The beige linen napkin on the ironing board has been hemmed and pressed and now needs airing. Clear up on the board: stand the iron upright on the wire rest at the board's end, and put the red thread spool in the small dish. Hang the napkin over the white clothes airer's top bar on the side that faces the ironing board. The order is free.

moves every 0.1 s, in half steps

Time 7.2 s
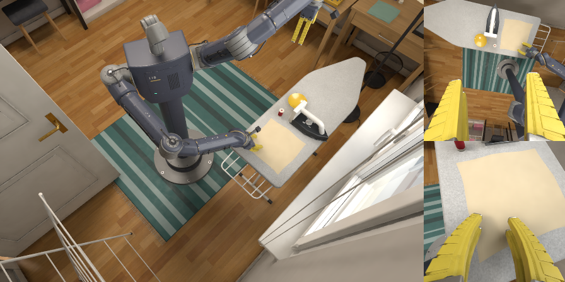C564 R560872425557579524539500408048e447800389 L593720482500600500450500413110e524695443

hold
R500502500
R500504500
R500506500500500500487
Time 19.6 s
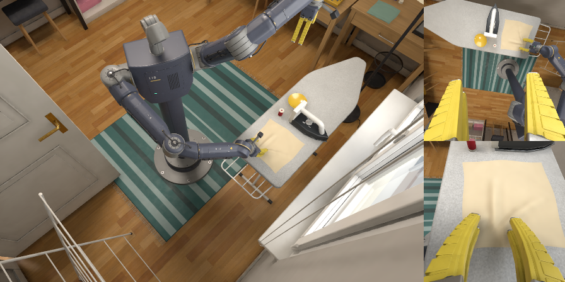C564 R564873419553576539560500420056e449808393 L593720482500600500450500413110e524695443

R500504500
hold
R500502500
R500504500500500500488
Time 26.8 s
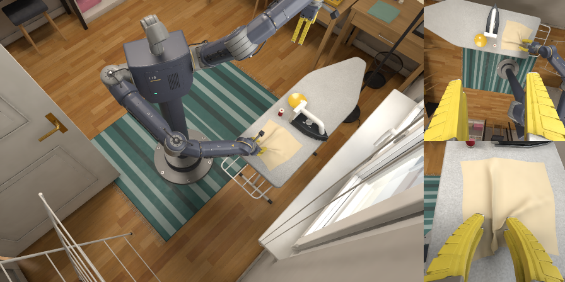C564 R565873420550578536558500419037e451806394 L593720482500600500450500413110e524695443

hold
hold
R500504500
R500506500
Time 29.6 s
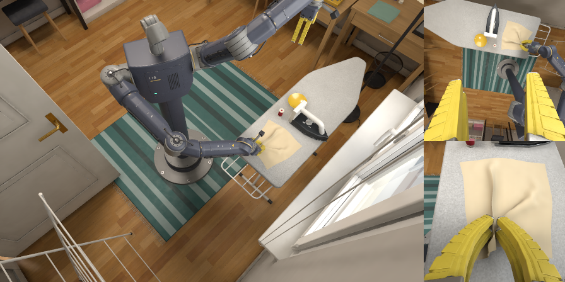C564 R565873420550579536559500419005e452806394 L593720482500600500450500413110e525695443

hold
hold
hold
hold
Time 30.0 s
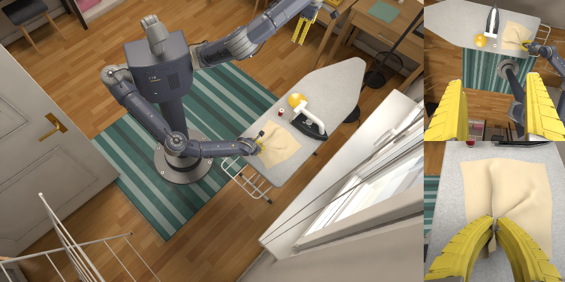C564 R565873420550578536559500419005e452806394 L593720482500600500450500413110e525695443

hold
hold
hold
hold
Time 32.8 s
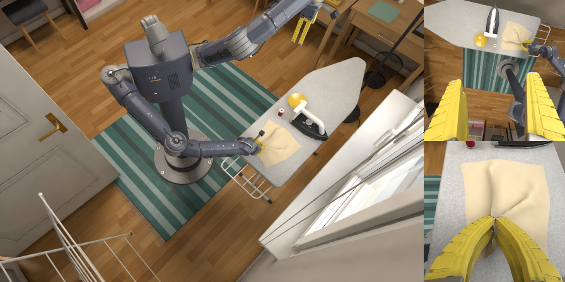C564 R565872420550578536559500419000e451805394 L593719482500600500450500413110e524695443

hold
hold
hold
hold
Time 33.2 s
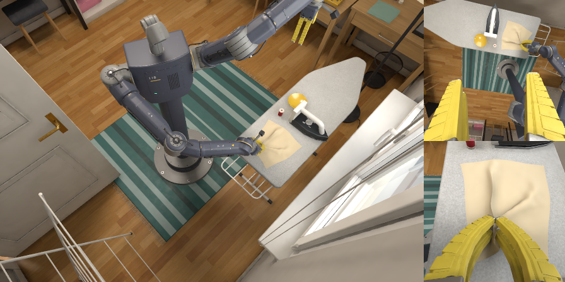C564 R565872420550578536559500419000e451806394 L593720482500600500450500413110e525695443

hold
hold
hold
hold
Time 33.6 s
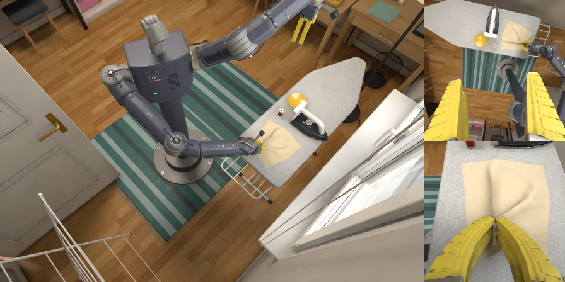C564 R565872420550578536559500419000e451806394 L593720482500600500450500413110e525695443

hold
hold
hold
hold
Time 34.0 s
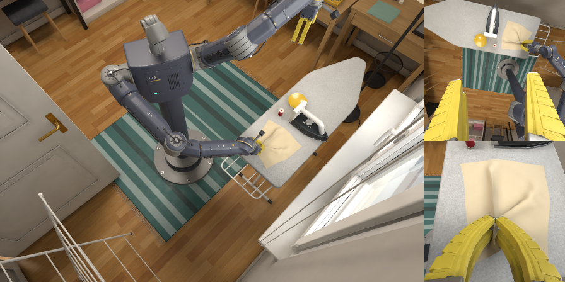C564 R565872420550578536558500419000e451805394 L593720482500600500450500413110e525695443

hold
hold
hold
R500494500
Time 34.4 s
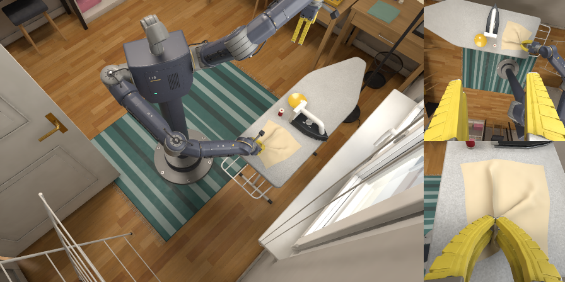C564 R565872420550578536558500419000e451805394 L593720482500600500450500413110e525695443

R500486500
R498472499
R495458496
R488442490503502497500
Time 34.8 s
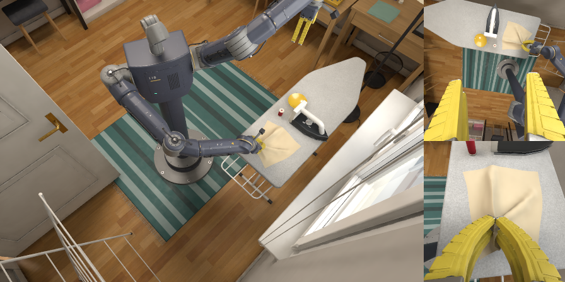C564 R564865420551578536558500419000e451801392 L593720482500600500450500413110e525695443

R479434487504502495500
R469426478504502493500
R461420474505502491500
R457418471508502491500
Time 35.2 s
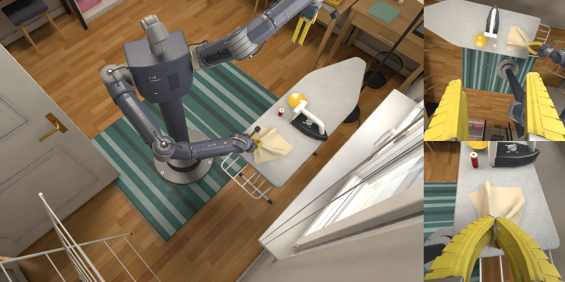C564 R557849415556574537556499417000e441793382 L593719482500600500450500413110e525695443

R457418471508502491500
R457420471508504491500
R458418472508504491500
R458418469508502491500
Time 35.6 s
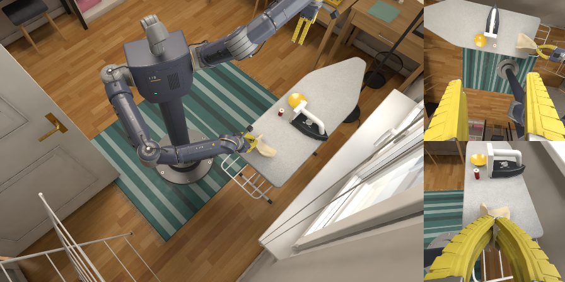C564 R548831408562568539554499416000e428786373 L593719482500600500450500413110e525695443

R457418471508502491500
R457418471508502491500
R457420471506502490500
R461428474508502491500
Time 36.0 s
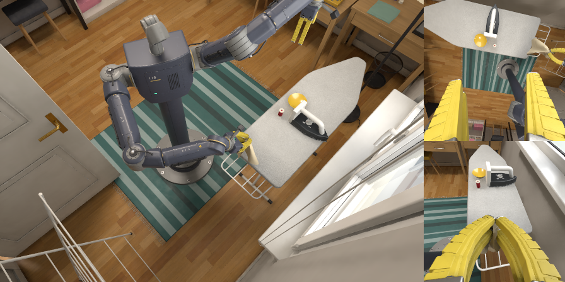C564 R538813402568562540552499414000e414780367 L593720482500600500450500413110e525695443

R467438477507502492500
R478456483504502495500
R485472490503502497500
hold
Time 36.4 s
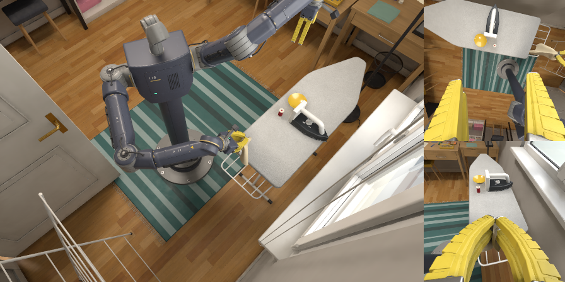C564 R534805399570558541550500413000e407778365 L593720482500600500450500413110e524695443

R498496499
hold
hold
hold
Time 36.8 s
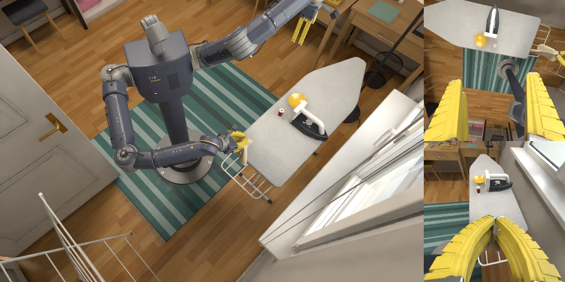C564 R534804399570558541550500414000e407778365 L593720482500600500450500413110e525695443

hold
hold
hold
hold
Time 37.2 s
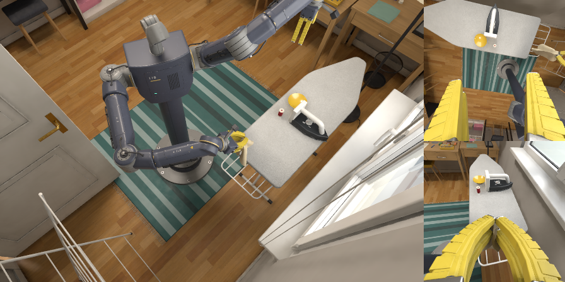C564 R534804399570558541550500414000e407778365 L593720482500600500450500413110e524695443

hold
hold
hold
hold
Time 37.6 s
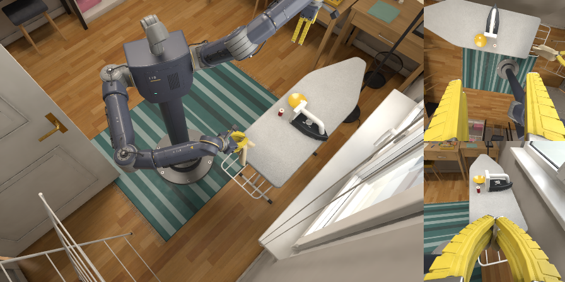C564 R534804399570558541550500414000e407778365 L593720482500600500450500413110e524695443

hold
R491496495
R479488484499502502500
R460478470497504503500
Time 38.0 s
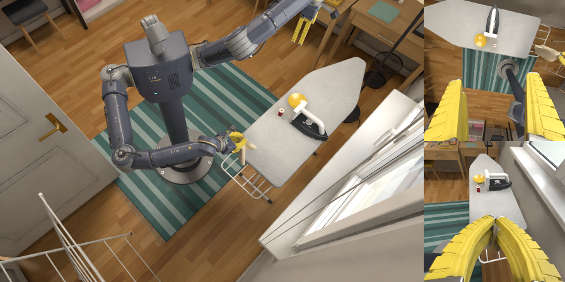C564 R531803397570559540549500413000e405777364 L593720482500600500450500413110e525695443

R443470462499504504500
R430460453498506506500
R422456446496506507500
R418454445496506507500
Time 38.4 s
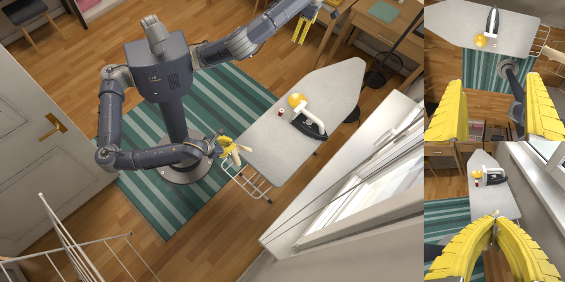C564 R515794386569563535545500411000e391769362 L593719482500600500450500413110e525695443

R418456445498506506500
R419454443496506507500
R419456443496508507500
R419456443496508507500
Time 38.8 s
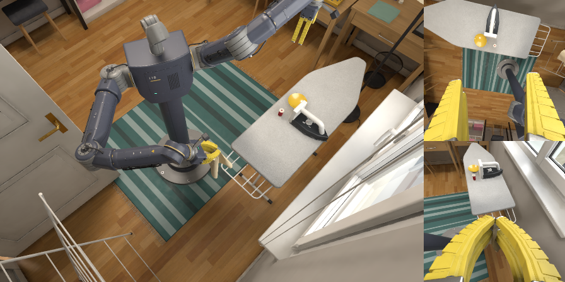C564 R498785374569567529540499408000e374762362 L593720482500600500450500413110e524695443

R419456443496506507500
R419454443496508507500
R418454445496510507500
R418454445493514508500
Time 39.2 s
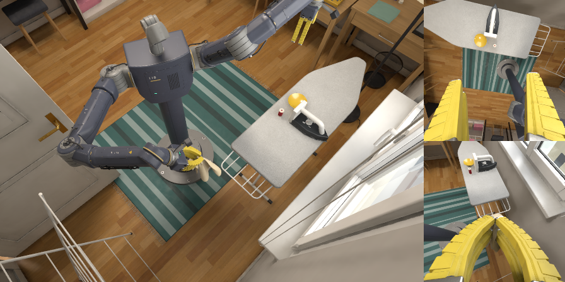C564 R480775361567571522534498406000e360755364 L593719482500600500450500413110e525695443

R418454445491520508500e435450526
R420454446488526508500
R418452448487528509500
R418454448487530509500
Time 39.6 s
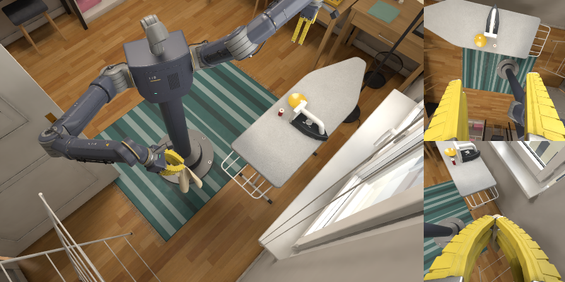C564 R462765350565576503515491402000e345745371 L593719482500600500450500413110e525695443

R418452448485530508500
R418452448485530508500
R418452448485532508500
R418452445485532508500
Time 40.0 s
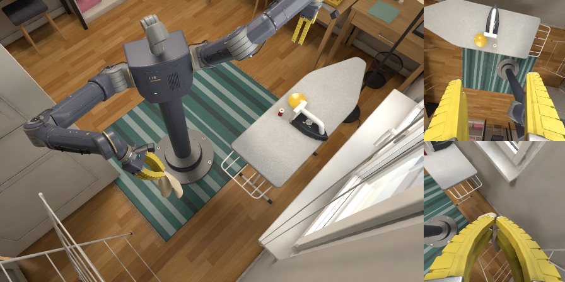C564 R444754338559578480493480402000e334737378 L593720482500600500450500413110e524695443

R417450446485532508500
R417452446485532508500
R417452449486532507500
R417452449485532505500e471468536
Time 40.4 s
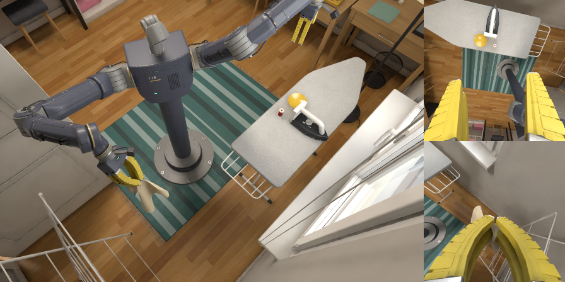C564 R426744327549577460472470409000e326731385 L593720482500600500450500413110e525695443

R414452449485534505500
R414452449485534505500
R415452448486534507500
R415452448486534507500
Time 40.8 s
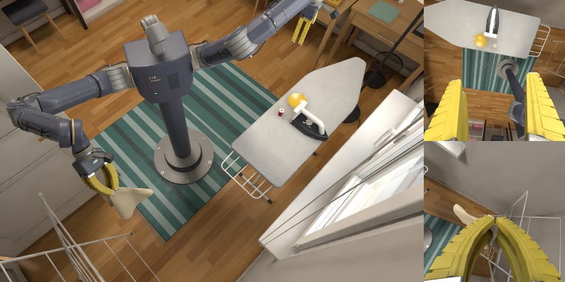C564 R407733316534574441452460422000e321725392 L593719482500600500450500413110e525695443

R417452452485534505500
R422456456486530504500
R433462461489526504500
R452474469492520503500
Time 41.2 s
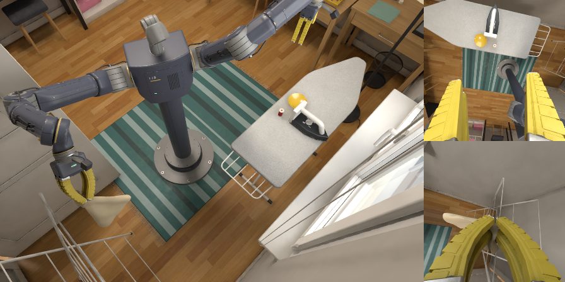C564 R391725307519569430438453437000e319722396 L593719482500600500450500413110e524695443

R472484481495514503500
R487492491
hold
hold
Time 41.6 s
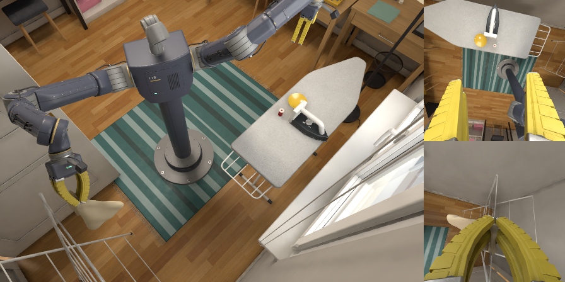C564 R389723305515568428436451440000e319721396 L593720482500600500450500413110e525695443

R503500500499500502500
hold
R500500500
hold
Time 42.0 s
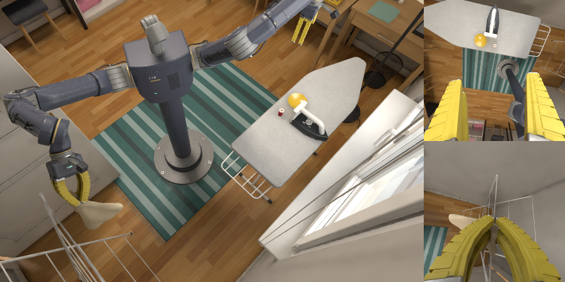C564 R389723305515567428437450441000e320721396 L593720482500600500450500413110e525695443

hold
hold
hold
hold
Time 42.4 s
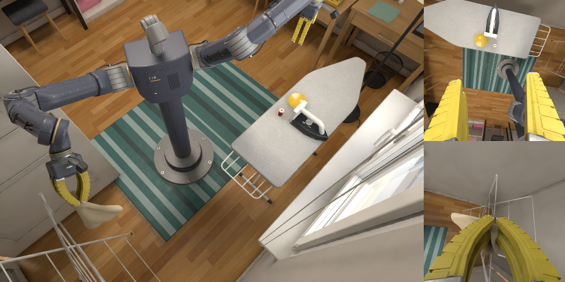C564 R389723305515567428437450441000e319721396 L593719482500600500450500413110e525695443

hold
hold
hold
hold
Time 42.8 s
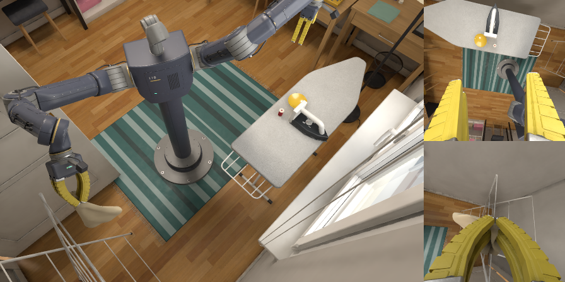C564 R389723305515567428437450441000e319721396 L593719482500600500450500413110e524695443

hold
hold
hold
hold
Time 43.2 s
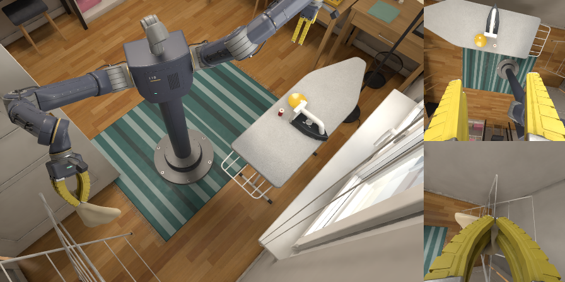C564 R389723305515567428437450441000e319721396 L593720482500600500450500413110e525695443

hold
hold
hold
hold
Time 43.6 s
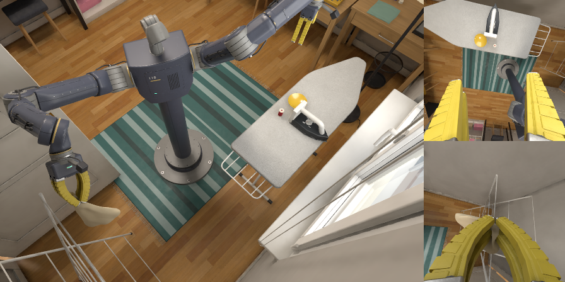C564 R389723305515567428437450441000e319721396 L593720482500600500450500413110e525695443

hold
hold
hold
hold
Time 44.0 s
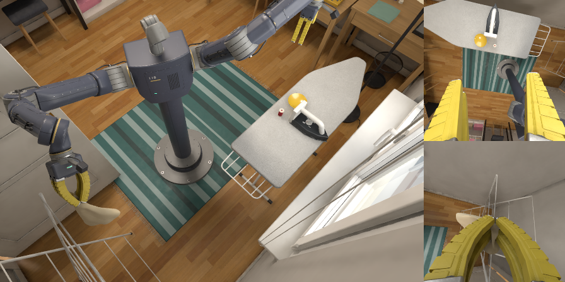C564 R389723305515567428437450441000e319721396 L593720482500600500450500413110e525695443

hold
hold
hold
hold
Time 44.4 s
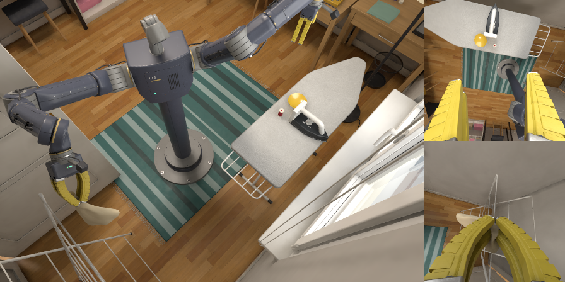C564 R389723305515567428437450441000e319721396 L593720482500600500450500413110e525695443

hold
hold
hold
hold
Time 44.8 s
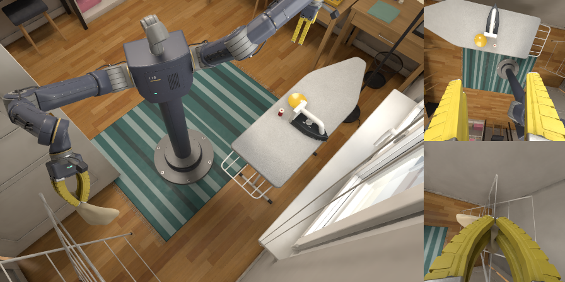C564 R389723305515567428437450441000e319721396 L593720482500600500450500413110e525695443

hold
hold
hold
hold
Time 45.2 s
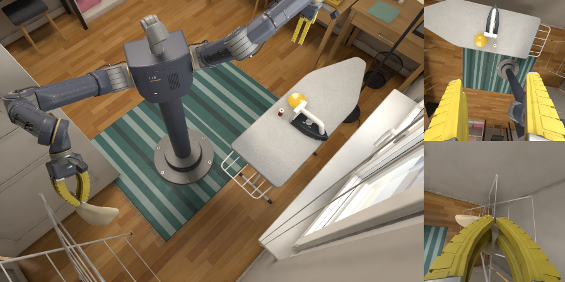C564 R389723305515567428437450441000e319721396 L593720482500600500450500413110e525695443

hold
hold
hold
hold
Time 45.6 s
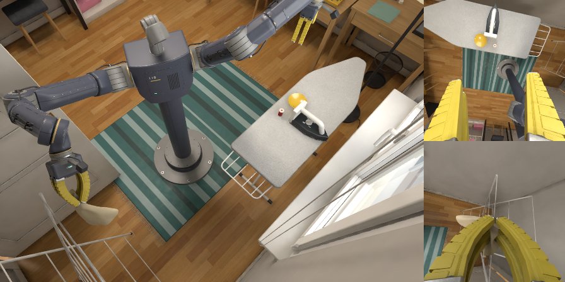C564 R389723305515567428437450441000e319721396 L593720482500600500450500413110e525695443

hold
hold
hold
hold
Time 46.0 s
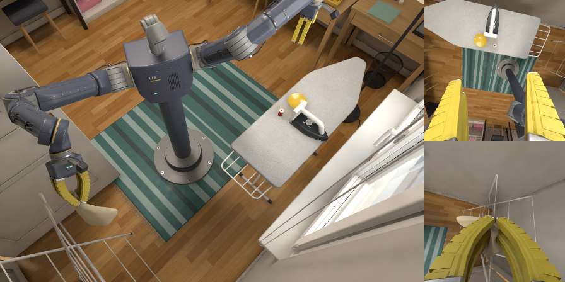C564 R389723305515567428437450441000e319721396 L593720482500600500450500413110e525695443

hold
hold
hold
hold
